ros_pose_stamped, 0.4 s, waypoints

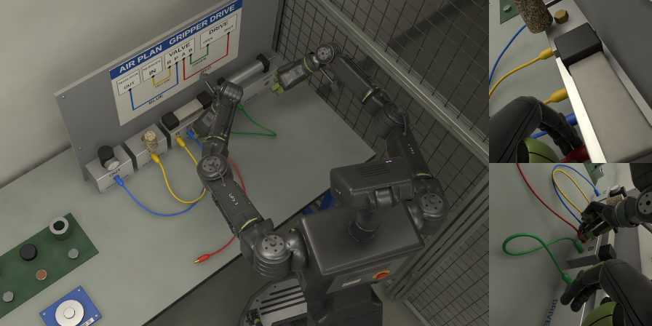R 666 -56 146, 38 8 -92, -26 96 -3, 30, tips 15 24 125, 24 69 125, 6 70 125, -10 40 66, -22 39 59. L 630 231 59, 27 -11 -96, 43 -88 22, 8, tips 13 -36 124, 23 -59 126, 7 -59 125, -10 -43 56, -22 -41 51. Base. Camera -433 546 1856, 44 -20 -88, -30 -95 6
right_pose: {position: {x: 0.6657, y: -0.0558, z: 0.1464}, orientation: {x: -0.132, y: 0.971, z: 0.013, w: 0.197}}
right_gripper: {position: 0.0299}
right_thumb: {thumb_x: 0.0151, thumb_y: 0.0244, thumb_z: 0.1245}
right_index: {index_x: 0.0238, index_y: 0.0690, index_z: 0.1254}
right_middle: {middle_x: 0.0064, middle_y: 0.0696, middle_z: 0.1254}
right_ring: {ring_x: -0.0099, ring_y: 0.0401, ring_z: 0.0659}
right_little: {little_x: -0.0215, little_y: 0.0388, little_z: 0.0594}
left_pose: {position: {x: 0.6300, y: 0.2312, z: 0.0587}, orientation: {x: 0.961, y: 0.235, z: 0.119, w: 0.084}}
left_gripper: {position: 0.0084}
left_thumb: {thumb_x: 0.0135, thumb_y: -0.0357, thumb_z: 0.1236}
left_index: {index_x: 0.0225, index_y: -0.0591, index_z: 0.1255}
left_middle: {middle_x: 0.0066, middle_y: -0.0591, middle_z: 0.1247}
left_ring: {ring_x: -0.0099, ring_y: -0.0433, ring_z: 0.0558}
left_little: {little_x: -0.0216, little_y: -0.0414, little_z: 0.0511}
base: {forward: 0.0000, left: 0.0000, turn_left: 0.000}

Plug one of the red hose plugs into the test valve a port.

right_pose: {position: {x: 0.6668, y: -0.0555, z: 0.1457}, orientation: {x: -0.133, y: 0.971, z: 0.013, w: 0.197}}
right_gripper: {position: 0.0298}
right_thumb: {thumb_x: 0.0150, thumb_y: 0.0242, thumb_z: 0.1248}
right_index: {index_x: 0.0238, index_y: 0.0684, index_z: 0.1255}
right_middle: {middle_x: 0.0064, middle_y: 0.0697, middle_z: 0.1254}
right_ring: {ring_x: -0.0100, ring_y: 0.0401, ring_z: 0.0658}
right_little: {little_x: -0.0208, little_y: 0.0387, little_z: 0.0586}
left_pose: {position: {x: 0.6340, y: 0.2327, z: 0.0590}, orientation: {x: 0.961, y: 0.233, z: 0.124, w: 0.083}}
left_gripper: {position: 0.0179}
left_thumb: {thumb_x: 0.0130, thumb_y: -0.0294, thumb_z: 0.1240}
left_index: {index_x: 0.0222, index_y: -0.0650, index_z: 0.1258}
left_middle: {middle_x: 0.0065, middle_y: -0.0650, middle_z: 0.1252}
left_ring: {ring_x: -0.0103, ring_y: -0.0428, ring_z: 0.0559}
left_little: {little_x: -0.0210, little_y: -0.0410, little_z: 0.0516}
base: {forward: -0.0002, left: 0.0000, turn_left: 0.000}
